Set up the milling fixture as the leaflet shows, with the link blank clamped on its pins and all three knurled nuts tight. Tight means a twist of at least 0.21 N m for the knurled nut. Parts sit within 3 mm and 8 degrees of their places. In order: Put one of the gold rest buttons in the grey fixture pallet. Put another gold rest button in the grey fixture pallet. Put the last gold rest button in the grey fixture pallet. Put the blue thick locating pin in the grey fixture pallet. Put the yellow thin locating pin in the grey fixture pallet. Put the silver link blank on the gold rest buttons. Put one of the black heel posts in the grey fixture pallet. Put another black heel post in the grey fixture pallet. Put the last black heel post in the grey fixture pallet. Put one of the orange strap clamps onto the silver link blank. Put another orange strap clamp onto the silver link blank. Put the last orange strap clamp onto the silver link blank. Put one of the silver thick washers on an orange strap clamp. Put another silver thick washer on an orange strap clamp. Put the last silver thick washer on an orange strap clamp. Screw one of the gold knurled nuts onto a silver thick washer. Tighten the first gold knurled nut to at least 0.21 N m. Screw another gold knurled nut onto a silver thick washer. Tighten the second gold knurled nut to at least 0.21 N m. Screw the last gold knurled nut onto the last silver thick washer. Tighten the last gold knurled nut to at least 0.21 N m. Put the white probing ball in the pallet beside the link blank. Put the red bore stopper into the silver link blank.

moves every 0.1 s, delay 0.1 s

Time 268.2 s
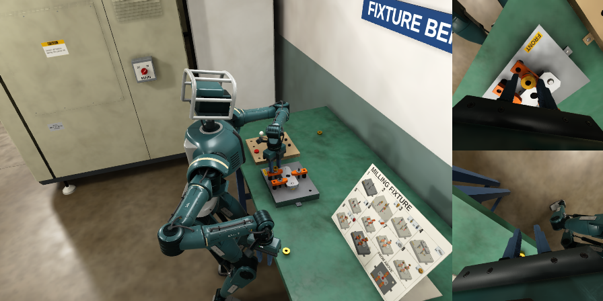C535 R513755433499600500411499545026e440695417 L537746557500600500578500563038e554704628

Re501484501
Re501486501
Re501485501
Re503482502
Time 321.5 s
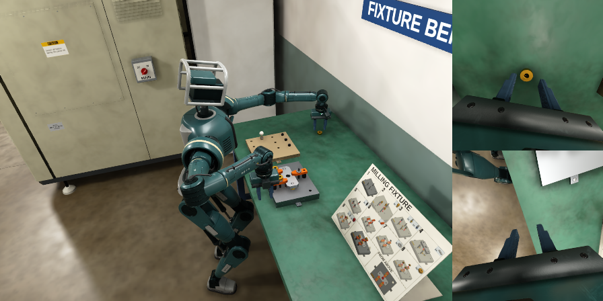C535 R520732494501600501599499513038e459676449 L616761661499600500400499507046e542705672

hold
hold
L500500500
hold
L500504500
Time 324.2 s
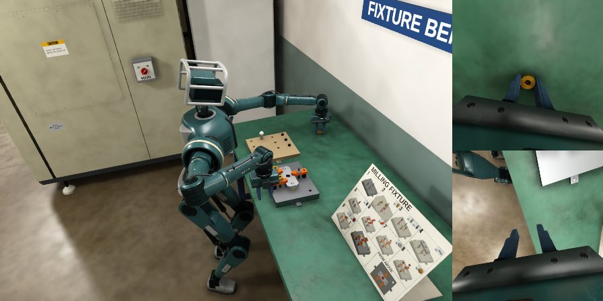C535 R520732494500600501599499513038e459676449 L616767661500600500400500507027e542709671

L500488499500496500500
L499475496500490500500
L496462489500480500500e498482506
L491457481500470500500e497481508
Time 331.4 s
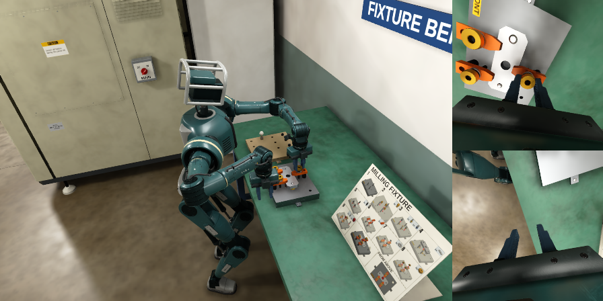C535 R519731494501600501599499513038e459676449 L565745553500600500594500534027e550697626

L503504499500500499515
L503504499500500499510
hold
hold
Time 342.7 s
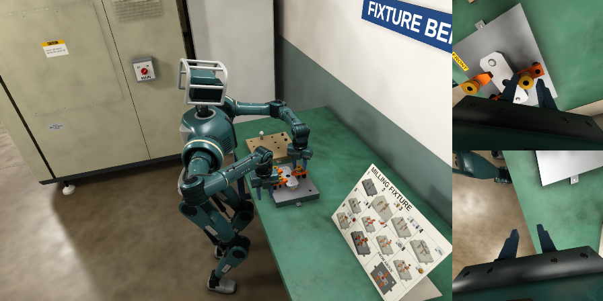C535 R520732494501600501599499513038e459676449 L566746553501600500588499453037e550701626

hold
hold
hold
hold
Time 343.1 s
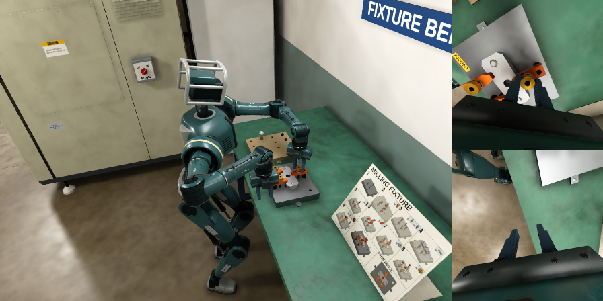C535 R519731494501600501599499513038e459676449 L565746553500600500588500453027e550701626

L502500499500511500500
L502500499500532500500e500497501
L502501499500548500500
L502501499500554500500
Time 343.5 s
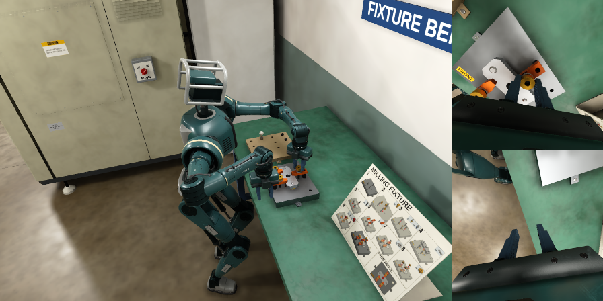C535 R519732494501600501599499513038e459676449 L566746553500600500571500430027e550701626

L502501499500555500500e500496501
L502501499500555500500
L502501499500554500500
L502501498500555500500
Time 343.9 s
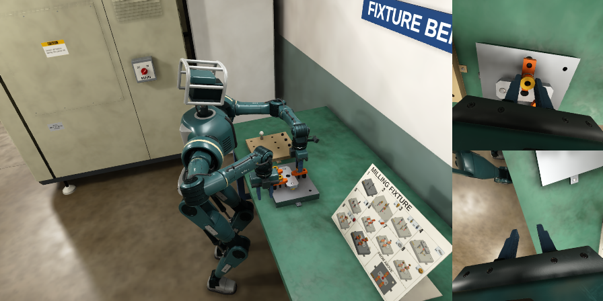C535 R520731494501600501599499513038e459676449 L566746553500600500501500400027e550699626

L502501498500554499500
L502501499500555499500
L502501499500555499500e501495500
L502501499500555499500
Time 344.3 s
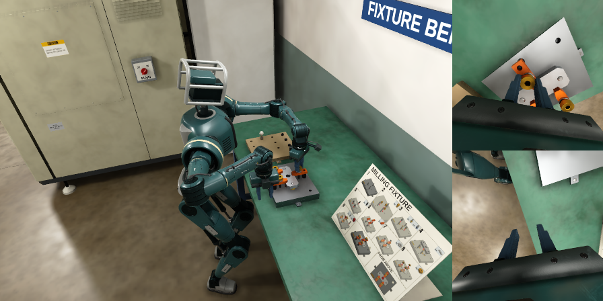C535 R519731494501600501599499513038e459676449 L566746553500600500431500427027e550700626

L502501499500556499500
L502501499500555499500
L502501499500555499500
L503501499500555499500e500497500
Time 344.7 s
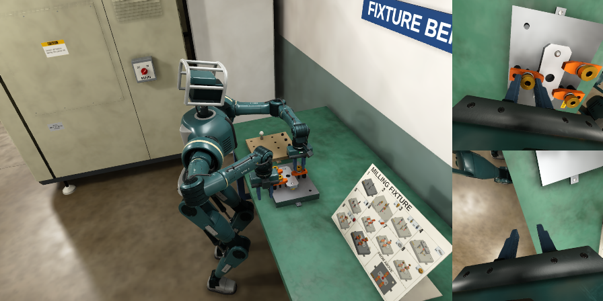C535 R520731494501600501599499513038e459676449 L565746553500600500400500497027e550699626

L503501499500555499500
L503501499500554499500
L503501499500555499500
L503501499500555499500
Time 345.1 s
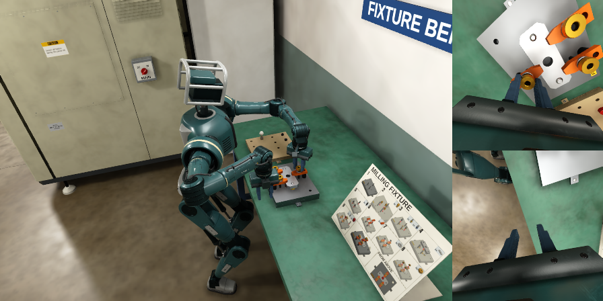C535 R519731494501600501599499513038e459676449 L565746553500600500426500568027e550699626

L503501499500555499500e501497500
L503501498500555499500
L503501498500555499500
L503501499500555499500
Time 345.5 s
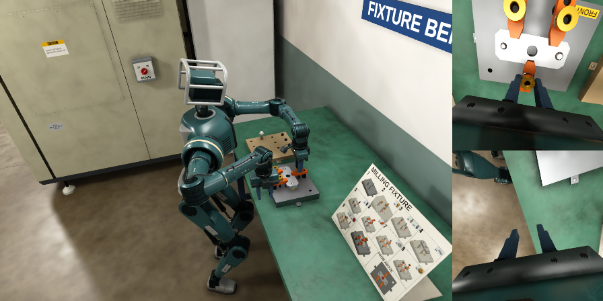C535 R519731494501600501599499513038e459676449 L565746553500600500496500600027e550698626

L503501499500555499500e501498501
L503501499500555499500
L503501499499554499500
L503501499500555499500
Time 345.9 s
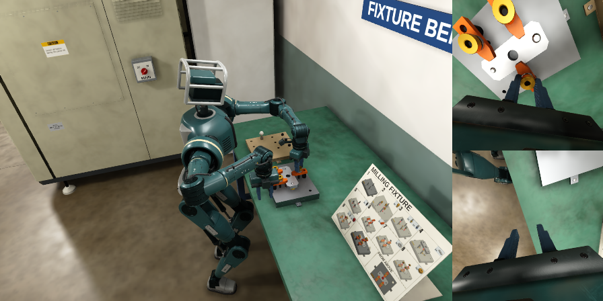C535 R519731494501600501599499513038e459676449 L565746553500600500567500575027e550698626

L503501499500544499500
L503501499499522499500
hold
hold
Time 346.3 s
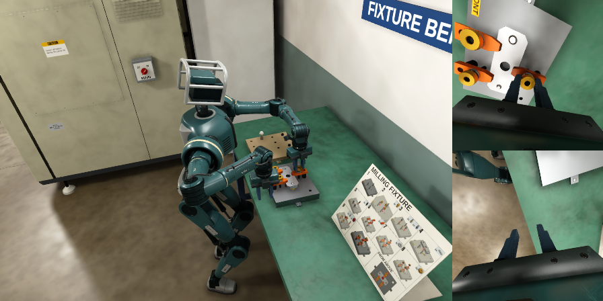C535 R519731494501600501599499513038e459676449 L565746553500600500594500534027e550698626

L503500499500500499515
L503500499500500499510
hold
hold
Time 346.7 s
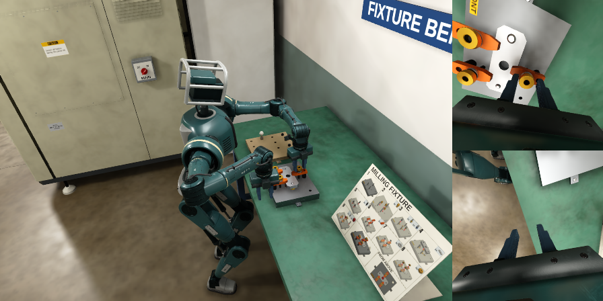C535 R520732494500600501599499513038e459676449 L566746553501600500594499534037e550698626

L500500500499497500500e501497501
L500500500499479500500e500496500
L500500500500459500500
L500501500500448500500
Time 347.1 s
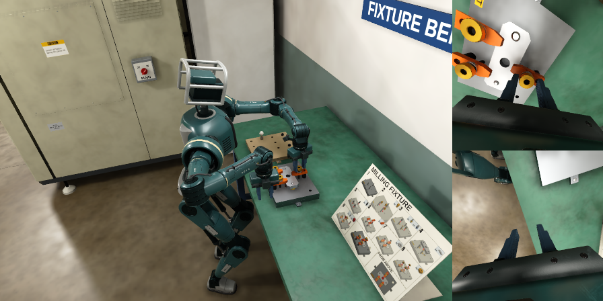C535 R520732494500600501599499513038e459676449 L566746553501600500585500552037e550697626

L500500500499446500500
L500500500499446500500e501501501
L500500500500446500500
L500500500500446501500
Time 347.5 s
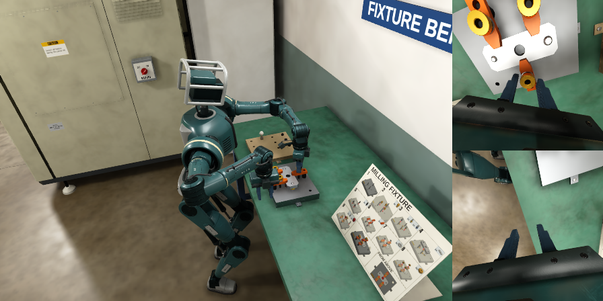C535 R520731494501600501599499513038e459676449 L566746553501600499525500597037e550698626

L499500499499446501500e501500500
L500500500499446500500
L500500500500446500500
L500500500500445500500
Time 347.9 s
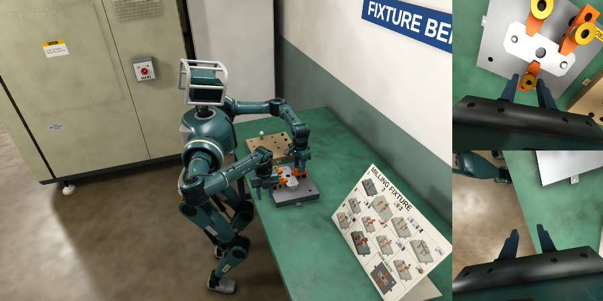C535 R520732494500600501599499513038e459676449 L566746553501600499450501586037e550698626

L500500500500446500500e501498499
L500500500500446500500
L500500500500446500500
L500500500499446500500
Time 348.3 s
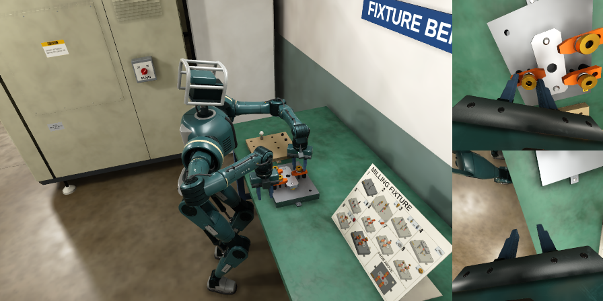C535 R520732494501600501599499513038e459676449 L566746553501600500404501527037e550698626

L500500500499445500500e501499500
L500500500500447501500
L500500500500446501500
L500500500499446500500
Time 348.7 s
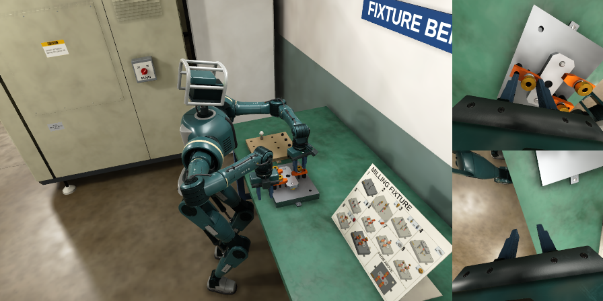C535 R520732494500600501599499513038e459676449 L566746553501600500413501451037e550699626

L500501500499445500500
L500501500500446500500e500500499
L499500500500446500500
L500499500500446500500
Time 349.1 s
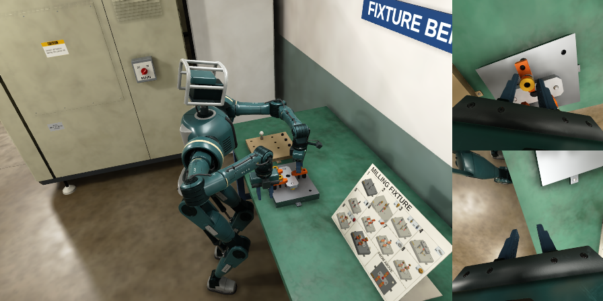C535 R520731494501600501599499513038e459676449 L566746553501600500473500404037e550700626

L500500501499446500500
L500500500499446500500e500502501
L500500500499447500500
L500500500500446500500
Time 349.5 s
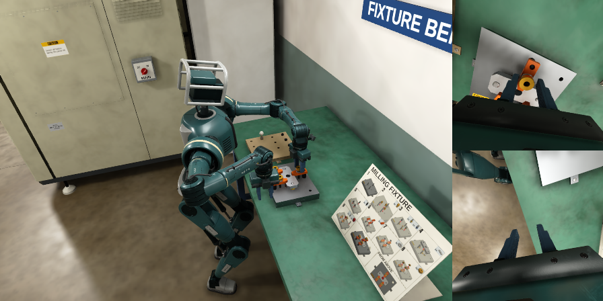C535 R520731494500600501599499513038e459676449 L566746553501600500548499412037e550701626

L500500500500450500500e500499499
L500500500500468500500
L500500500500487500500
hold
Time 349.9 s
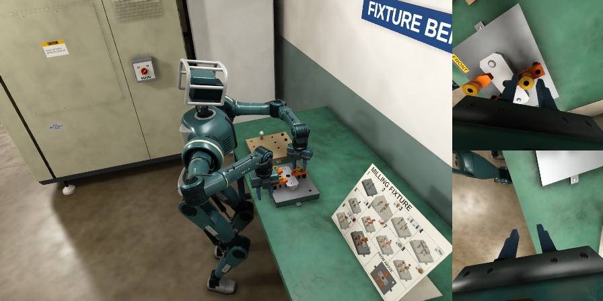C535 R520732494500600501599499513038e459676449 L566746553501600500588499452037e550700626

L500500500499500500463
hold
L500500500500500500500
L502500499
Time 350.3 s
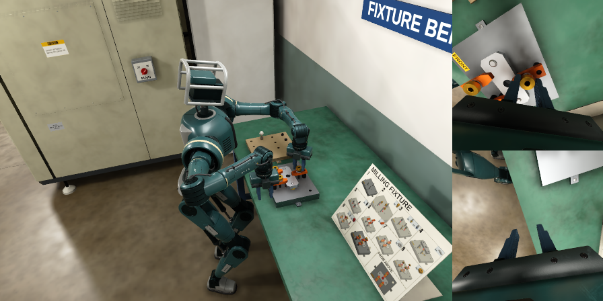C535 R519731494501600501599499513038e459676449 L565746553500600500588499453028e550701626

L502500499500504500500
L502500499500522500500
L502500499500541500500
L502500499500552500500
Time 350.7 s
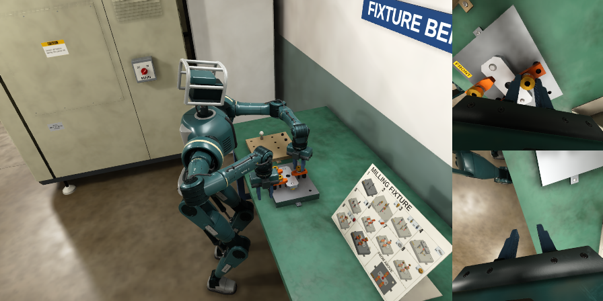C535 R520731494501600501599499513038e459676449 L566746553500600500577500436027e550701626

L502500499500554500500e500497500
L502500499500556500500
L502500499500555499500
L502500499500555499500
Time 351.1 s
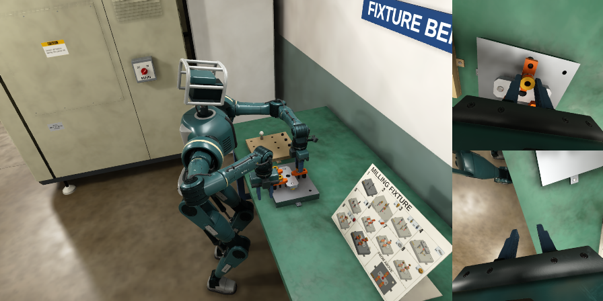C535 R520731494501600501599499513038e459676449 L566746553500600500511500401027e550700626

L502500499500554499500e501494499
L502499499500554499500
L502499499500555499500
L502500499500555499500
